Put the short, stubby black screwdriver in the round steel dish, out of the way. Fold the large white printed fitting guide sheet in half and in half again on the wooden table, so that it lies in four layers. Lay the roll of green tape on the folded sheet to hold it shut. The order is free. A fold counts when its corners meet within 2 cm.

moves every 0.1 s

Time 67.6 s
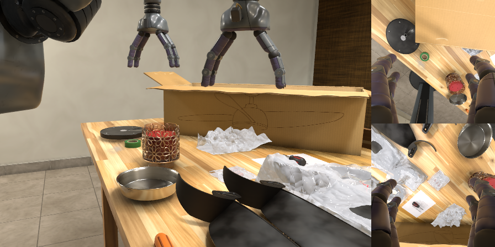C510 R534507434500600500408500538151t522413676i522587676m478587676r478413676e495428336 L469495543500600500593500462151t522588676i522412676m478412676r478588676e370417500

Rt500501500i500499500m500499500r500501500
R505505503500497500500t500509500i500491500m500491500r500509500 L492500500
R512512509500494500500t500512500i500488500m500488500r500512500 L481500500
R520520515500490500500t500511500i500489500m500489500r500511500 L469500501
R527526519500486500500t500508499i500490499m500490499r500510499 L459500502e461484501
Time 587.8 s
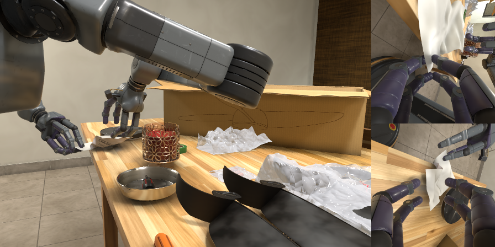C510 R438551512453581535449442564050t522465676i522534676m478535676r478466676e526503401 L400569516578548460543412478000t522503676i522489677m478492677r478505677e266496485

hold
R500500500500500500500
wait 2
R500505500501500501500
R500510500502501503500
R500513500502501503500
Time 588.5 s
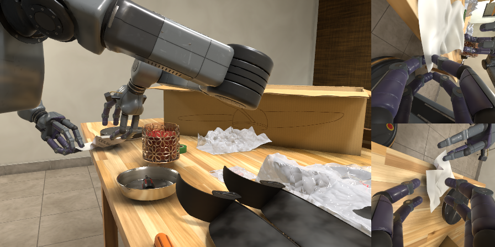C510 R437553512451579537450440563050t522465676i522534676m478535676r478466676e526504399 L400569516578548460543412478000t522503676i522489677m478492677r478505677e266496485

R500513500503501503500
R499512500503501503500
R499511501502501503500
R497508503502500502500t500503500i500495499m500495499r500505499
R494505504502500502500i500498500m500498500r500502500
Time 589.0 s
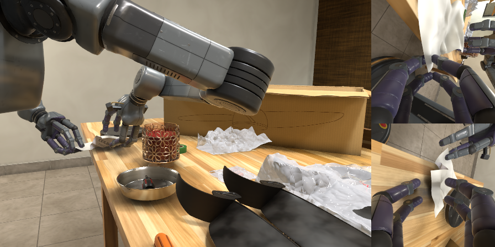C510 R437559513448575541454435561049t522465676i522534676m478534676r478466676e525506396 L400569516578548460543412478000t522503676i522489677m478492677r478505677e266496485

R492503505501500502500t500504499i500493499m500493499r500507499
R493502505501500502500t499500500i500501500m500500501r500499500
Rt500500501m500501501r500499501
R499500500t500499501i500503501r500497501
Rt500503501i500497501m500496500r500503501
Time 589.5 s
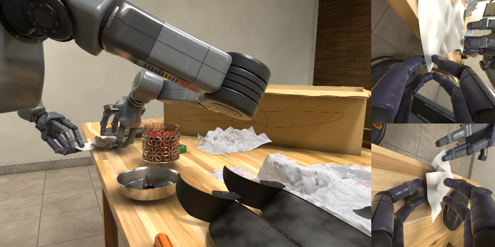C510 R434560515446573542456433560045t522468676i522532675m478532676r478468676e524508397 L400569516578548460543412478000t522503676i522489677m478492677r478505677e266496485

Rt500505500m500494500r500505500
Rt500506500i500495500r500505500
Rt500506500i500494500m500494500r500506500
Rt500506500i500495500m500494500r500505500
Rt500506500i500495500m500494500r500505500
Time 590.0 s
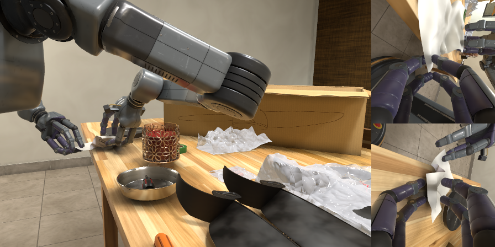C510 R434560515446573542456433560030t522476676i522525676m478524676r478475676e524508397 L400569516578548460543412478000t522503676i522489677m478492677r478505677e266496485

Rt500506500i500495500m500494500r500506500
Rt500506500i500495500m500494500r500505500
Rt500506500i500495500m500494500r500505500
Rt500506500i500495500m500494500r500506500
Rt500506500i500495500m500494500r500505500
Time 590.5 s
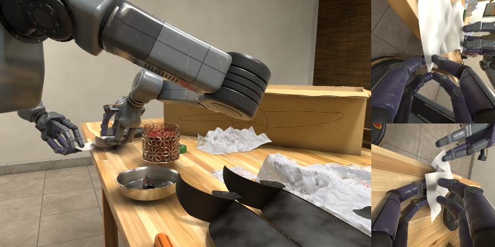C510 R434560515446573542456433560014t522485676i522518676m478515676r478482676e524508397 L400569516578548460543412478000t522503676i522489677m478492677r478505677e266496485

Rt500506500i500495500m500494500r500506500
Rt500506500i500494500m500494500r500506500
Rt500506500i500494500m500494500r500506500
Rt500506500i500494500m500494500r500506500
Rt500506500i500494500m500493500r500506500
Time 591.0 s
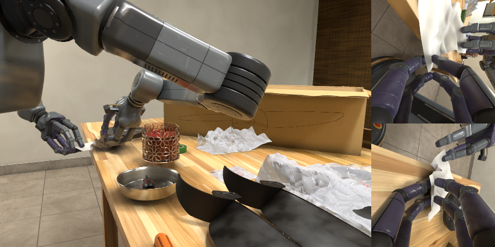C510 R434560515446573542456433560000t522493677i522512677m478508677r478490677e524508397 L400569516578548460543412478000t522503676i522489677m478492677r478505677e266496485

Ri500493499m500493499r500507499
Rt500503498i500496498r500509498
Rt500509496i500488495m500488495r500512495
Rt500517492i500477489m500476488r500523489
Rt500524487i500467482m500466480r500533481
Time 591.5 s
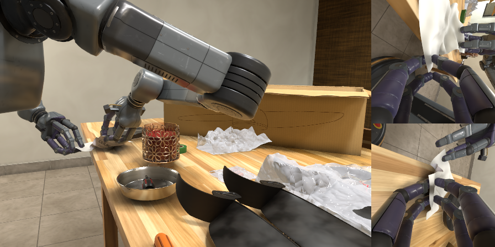C510 R434560515446573542456433560000t522494678i522512677m478508678r478490678e524508397 L400569516578548460543412478000t522503676i522489677m478492677r478505677e266496485

Rt500526486i500465480m500464478r500535479
Ri500465481
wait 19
R503500500501498500500
R505499500501495500500
R506499500501494500500
R507499500502494499500
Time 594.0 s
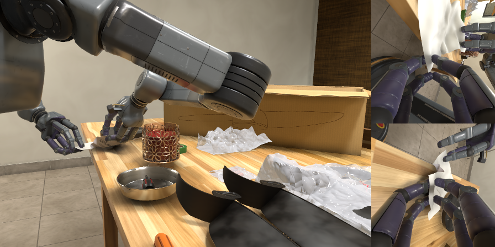C510 R435559515444573540453432556000t522494678i522512677m478507678r478490678e524508397 L400569516578548460543412478000t522503676i522489677m478492677r478505677e266496485

R507500500501495499500
R506499500501495499500
R506499500501494499500
R507499500501494500500
R507499500502495500500
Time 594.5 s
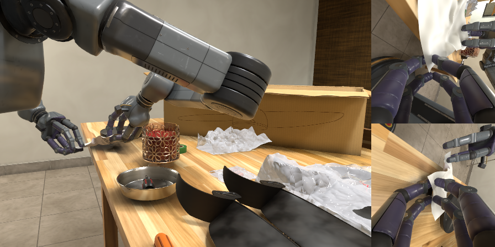C510 R439559515440572535446432549000t522494678i522512677m478508678r478490678e524508397 L400569516578548460542412478000t522504677i522489677m478492677r478505677e267496485

R507498500502495499500
R508498500501495499500
R508498500501495499500
R508499500502495499500
R509499500502495499500
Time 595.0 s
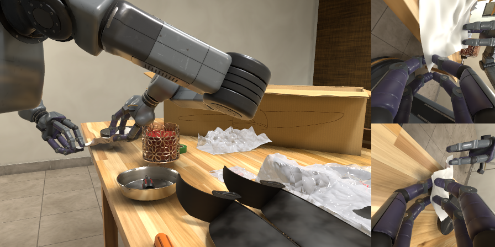C510 R441559514437572530440431541000t522494678i522512677m478508678r478490678e524508397 L401569516578547460542412478000t522504677i522489677m478492677r478505677e267496485

R509498500502495499500
R509497501501495499500r500534480
hold
R505499501
hold
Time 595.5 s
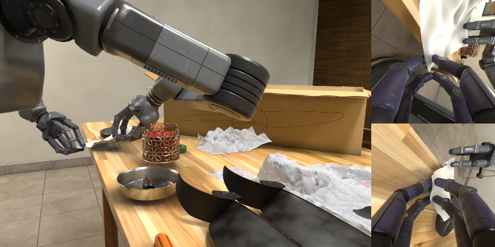C510 R443559514435572526437431535000t522494678i522512677m478508678r478491678e524509398 L401569516578547459542412478000t522504677i522489677m478492677r478505677e267496486

R504499500501501500500
hold
hold
R505498500500501499500 L495501502
L494502502
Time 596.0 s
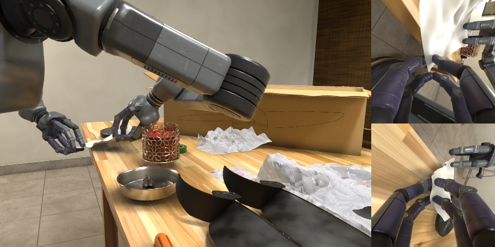C510 R443559514435571526438430535000t522494678i522512677m478508678r478491678e524509398 L401569516578547459542412478000t522504677i522489677m478492677r478505677e267496486

L493502502
L492502502
L492502502
L492503502
L492503502
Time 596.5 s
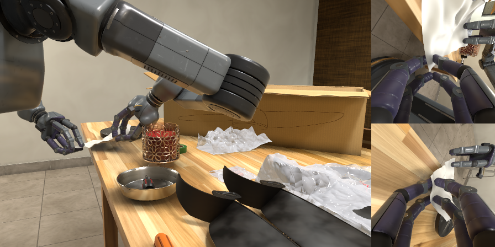C510 R443559514435571526438430535000t522494678i522512677m478508678r478491678e524509398 L399569516578547459541412478000t523505677i522491677m478492677r478505677e267496485

hold
L493502500
L494502502
hold
hold
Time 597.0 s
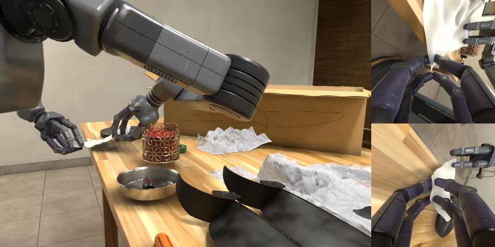C510 R443559514435571526438430535000t522494678i522512677m478508678r478491678e524509398 L399569517578547459541412477000t522508678i522494676m478492677r478505677e266496485

hold
Lt500472485
R505498500
L495502500
R505498501500501498500 L497502500
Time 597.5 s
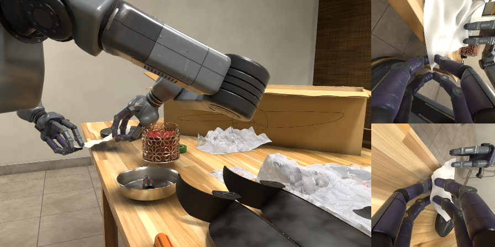C510 R443559514435571526437430535000t522494678i522512677m478508678r478491678e524509398 L399569516578547459542412478000t522508678i522494676m478492677r478505677e266496485

R504497501499501496500 L499501499
R503496500499500496500 L500501498
R502496500499500496500 L500501498
R501497500499500495500 L501501497i500529483
R501497500499499495500 L503501497
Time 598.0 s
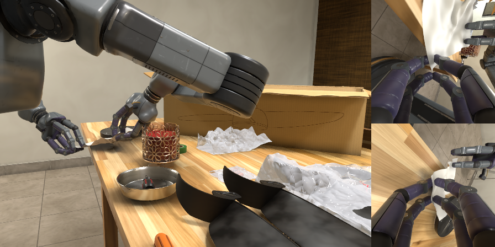C510 R443558514440576524432436535000t522494678i522512677m478508678r478491678e524508401 L401570515578548460542412478000t522507678i522492676m478492677r478505677e267496485

R500497500499499496500 L503500498e501497503
R500497500499500496500 L504500497
R499497499499500496500 L504500497
R498497499499499497500 L504499496i500530483
R498499499499499498500 L502498498
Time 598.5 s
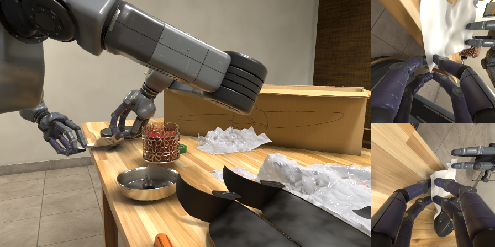C510 R443556514444580521428441535000t522494678i522512677m478508678r478491677e524507404 L403569514578548460543412478000t523505677i522491676m478492677r478505677e267496486

L501500499
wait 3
Lt499484490i500523487m500523486r500476485
Lt499504497i500502496m500501496r500500495
Lt499516499i500484499m500482499r500520498
Lt499522500i500479501m500479501r500524500
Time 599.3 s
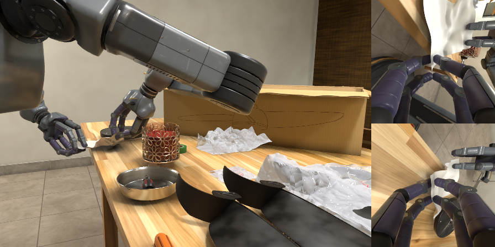C510 R442557514445581521427441535000t522494678i522512677m478508678r478491677e524507404 L403569514578548460543412478002t522510675i522489674m478490674r478509674e267496486

Lt500523501i500478502m500481502
Lt500512500i500489501
Lt500503500i500497500m500496500
hold
L494499502
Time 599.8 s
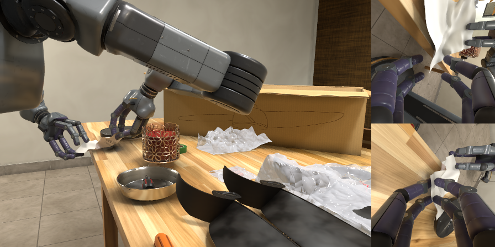C510 R442557514445581521427441535000t522494678i522512677m478508678r478491677e524507404 L403569514578548460543412478041t522530676i522470676m478471676r478529676e267496486

L487498504
L483498505
L483498505
L483498505
L483498505t500501500r500501500
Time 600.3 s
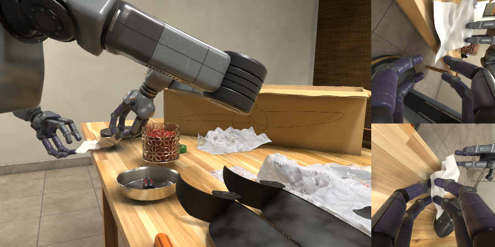C510 R442557514445581521427441535000t522494678i522512677m478508678r478491677e524507404 L395568516578548460543412478040t522529676i522470676m478470676r478529676e264491484

L489495506505502497500
L495493506510504494500m500499500
L498492506513505493500
L499492506514505492500i500499500r500501500
L500492506514505492500
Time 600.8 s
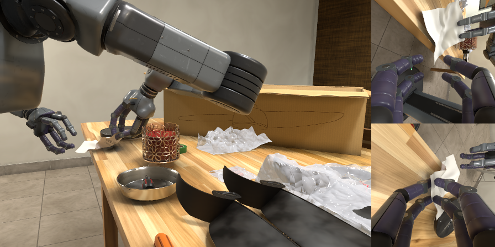C510 R442557514445581521427441535000t522494678i522512677m478508678r478491677e524507404 L391565520581547464531414459041t522530676i522470676m478470676r478530676e262487483

L501493506513505492500t500501500m500499500
L501494505513505492500
L501493505513505492500
L502493505513505493500
L503494505514504493500t500501500i500499500m500499500r500501500
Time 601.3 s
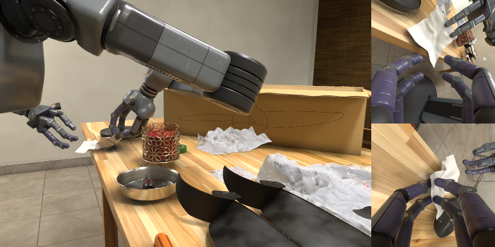C510 R442557514445581521427441535000t522494678i522512677m478508678r478491677e524507404 L392561523584544467514425436043t522531676i522469676m478469676r478531676e262485482

L504495505514504492500
L504495505513505492500i500498500r500502500
L504495505513505492500i500499500r500501500
L505496504513505492500t500501500i500499500m500499500r500501500
L505496504513505492500
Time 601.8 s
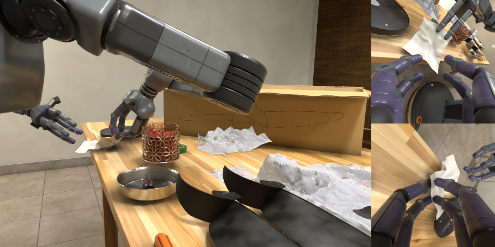C510 R442557514445581521427441535000t522494678i522512677m478508678r478491677e524507404 L395558526587539470497443418046t522532676i522468676m478468676r478532676e262487482

L506496504514504492500i500499500r500501500
L507496504514504492500
L508497504513505493500t500501500i500499500m500499500r500501500
L508497504513505493500
L508497503513504492500i500499500m500499500r500501500
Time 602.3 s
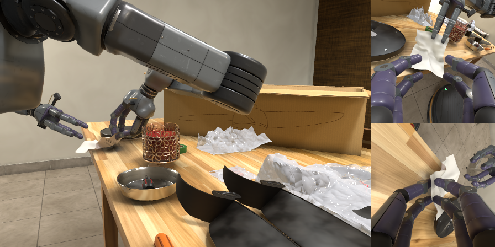C510 R442557514445581521427441535000t522494678i522512677m478508678r478491677e524507404 L399556528590534472483468407048t522533676i522467676m478467676r478533676e263491483

L509498503513504492500
L510498503514505492500t500501500i500499500m500499500r500501500
L511498503514505492500
L510499503513504493500
L507499501509503495500e504505503
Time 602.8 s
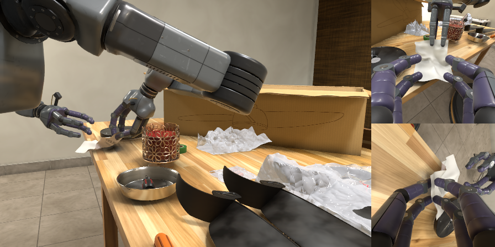C510 R442557514445581521427441535000t522494678i522512677m478508678r478491677e524507404 L404555530592527472471497404050t522534676i522466676m478466676r478534676e266499483

Le502501502
hold
hold
R501501500501499500500 L510499497
R501503500 L521499494
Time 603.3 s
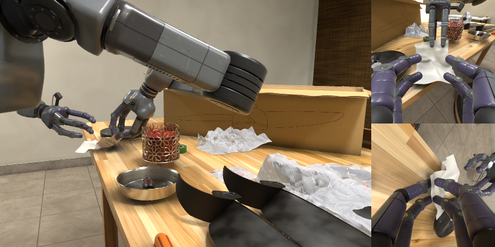C510 R442557514445581521427441534000t522494678i522512677m478508678r478491677e524507404 L406554530592526471470500405050t522535676i522466676m478466676r478534676e267500484

R501504500501499501500 L525499493500499500500
R501504500501499502500 L525498494500499499500
R502503500501499501500 L524498493500499499500
R501503500501499501500 L524498493
R501503500501499501500 L524498493500499500500
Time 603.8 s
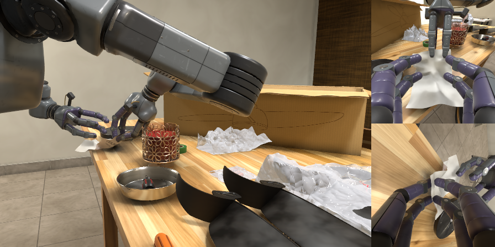C510 R443559514442579521428439532000t522494678i522512677m478508678r478491677e524508403 L420554526593525472471500404050t522535676i522466676m478466676r478534676e273507486

R501504500501499501500 L522499493
R501504500501499501500 L516502495500499499500e507505505
R501503500501499501500 L510504497e506505503
L507505498499500499500e505507501
R500501500 L507506497499500499500
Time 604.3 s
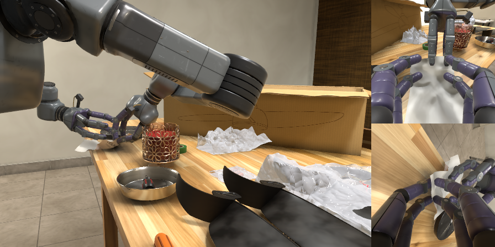C510 R444560514441578521428437530000t522494678i522512677m478508678r478491677e524508402 L429555523593524472472500404050t522535676i522466676m478466676r478534676e277512489

L505506498
L502506499
L501507500
L501507500
hold
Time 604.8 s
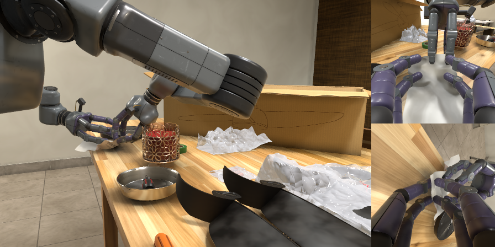C510 R444560514441578522428437530000t522494678i522512677m478508678r478491677e524508402 L430559523593523472472500404050t522535676i522466676m478466676r478534676e279514488

hold
hold
R500499500 L500502499
R501499500 L500504499
R501499500500499499500 L500505499
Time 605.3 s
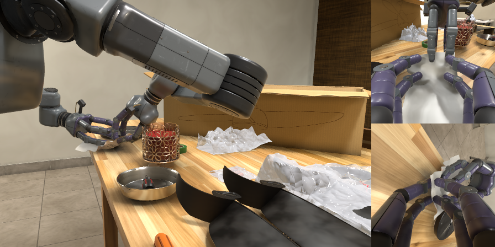C510 R444560514441578521428437530000t522494678i522512677m478508678r478491677e524508402 L430560523593523472472500404050t522535676i522466676m478466676r478534676e279515488

L501505499
R501499500 L501505499
R501499499 L500505499
R501499499500500499500 L500504499
L501504499
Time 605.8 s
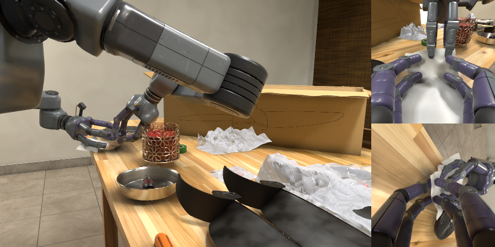C510 R444560514442579521427438529000t522494678i522512677m478508678r478491677e524508402 L431563522593523472472500404050t522535676i522466676m478466676r478534676e280516488

L500503500
hold
Lm500499499
hold
R500499500 L500501500r500501499
R499496500499500498500
R499494500498500496500 L499501499
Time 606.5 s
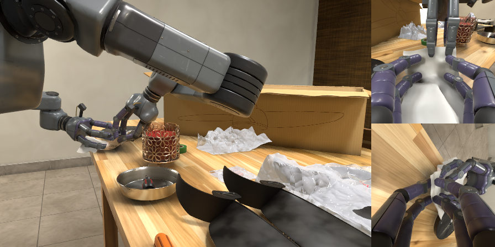C510 R444559514443580520426440530000t522494678i522512677m478508678r478491677e524508403 L431563522593523472472500404050t522535676i522466676m478465675r478534675e280517488

R498493501498500495500 L499502499501500501500
R498493501498500495500
R499492501499501495500 L499500500500500501500
R499492501499501495500 L499500500r500501501
R499492501498500495500 Lm500500501
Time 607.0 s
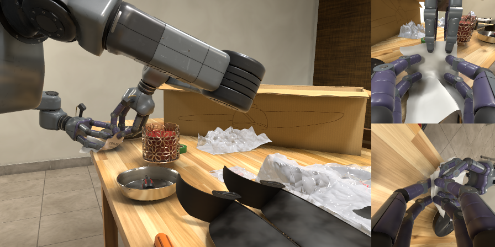C510 R443555514451585518421448532000t522494678i522512677m478508678r478491678e524506408 L431563522593525473472500404050t522535676i522466676m478465675r478535676e280516488

R498492500498500495500
R499492501498500494500
R498492500498500495500
R498492500498500495500
R498493501499500495500 Lr500499500
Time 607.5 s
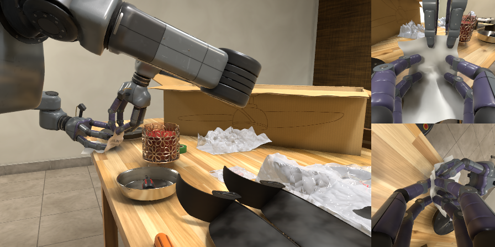C510 R443552514460590515416457534000t522494678i522511677m478507678r478491678e524504414 L431564522593525473472500404050t522535676i522466676m478465676r478535676e280516488

R498493501499500495500
R498493500498500495500
R499495500
L500501500
Lm500499499
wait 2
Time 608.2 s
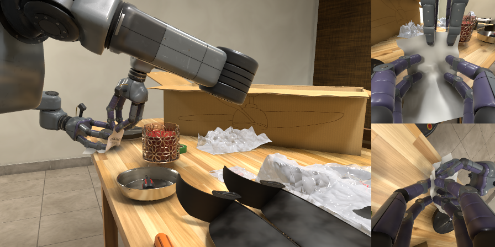C510 R442550514464593513414462535000t522494678i522511677m478507678r478491678e523503418 L431563522593525472472500404050t522535676i522466676m478466676r478535676e280516488

R498499501500499498500
R496500501499498497500 L499502500
R495500501499499497500
R495500502500499497500
R495500501500498497500 Lm500499501
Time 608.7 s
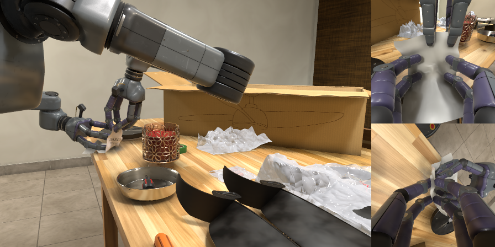C510 R440550515468594511412466533000t522494678i522511677m478507678r478491678e522504422 L431564522593525473472500404050t522535676i522466676m478465675r478535676e280516488

R495500501499499497500
hold
hold
hold
L499498500
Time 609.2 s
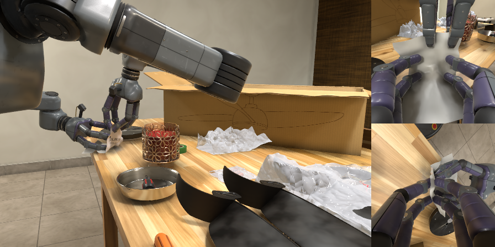C510 R439550515471595510411469533000t522494678i522511677m478507678r478491678e521503424 L431564522593525473472500404050t522535676i522466676m478465676r478534676e280516488

L498496501m500501500
L498496501
L497495501
L491495503
L484495505
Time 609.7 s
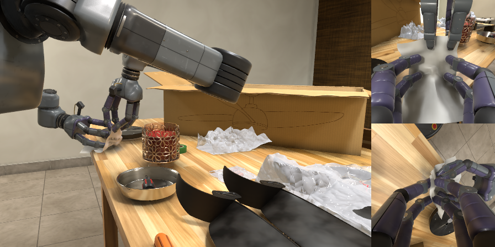C510 R439550515471595510411469533000t522494678i522511677m478507678r478491678e521503424 L428562523593525473472500404050t522535676i522466676m478465676r478534676e278514487

L480494506
L479494506
L480495506
L481495506
L480494507
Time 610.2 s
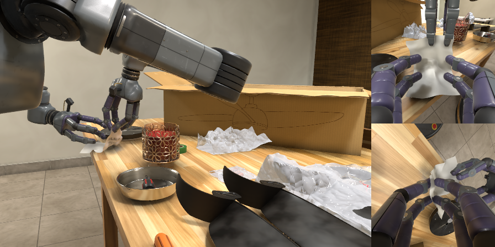C510 R439550515471595510411469533000t522494678i522511677m478507678r478491678e521504424 L417559526593525473472500404050t522535676i522466676m478465676r478534676e272508485

L482495506e492486499
R500500500 L489497503
hold
hold
R500500500
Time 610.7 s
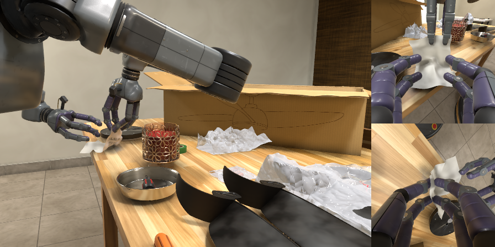C510 R439550515471595510411469533000t522494678i522511677m478507678r478491678e521503424 L412557527593525473472500404050t522535676i522466676m478465676r478534676e269504484

R500500500 Lt500496500i500504500m500504500r500496500
R503501499 L502500500t500495499i500508498m500508498r500492498
R506502498500500501500 L505500499t500497500i500503500m500504500r500497500
R507502498501500502500 L506500498t500495500i500505500m500505500r500495500
R507502497 L505499498i500503501m500503501r500497501
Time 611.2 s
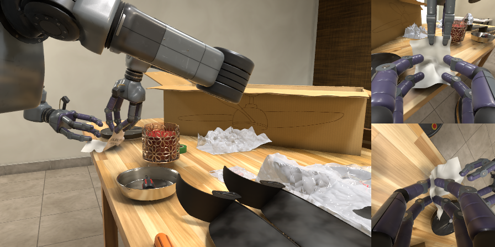C510 R442551515469594511411467532000t522494678i522511677m478507678r478491678e522503422 L414557527593525473472500404038t522529676i522471676m478471676r478529676e270505485

R506501497500500501500 L505499498t500495500i500504500m500505500r500496500
R506501498500500502500 L505500499t500495500i500505500m500505500r500492500
R507502498 L505500499t500495500i500505500m500505500r500495500
R507502498500500501500 L506499498t500492500i500508500m500509500r500492500
R506501498501501502500 L506499498t500498499i500503499m500504499r500497499
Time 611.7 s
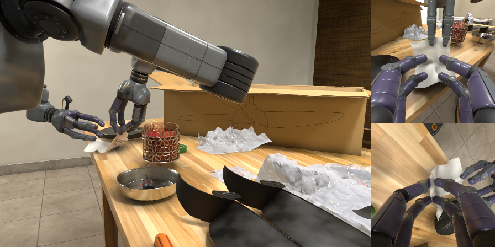C510 R445552513467594511412465533000t522494678i522511677m478507678r478491678e523503418 L417557526593525472472500404021t522520676i522479676m478480676r478520676e271506485

R507501498 L505500499t500492497i500511496m500512496r500488496
R507502497500500501500 L505500499t500496500i500505500m500505500r500495500
R506502498500500502500 L505500498t500498501i500502501m500503501r500498501
R504501499 Lt500499502i500500502m500501502r500500502
Lt500497501i500503501m500503501r500497501
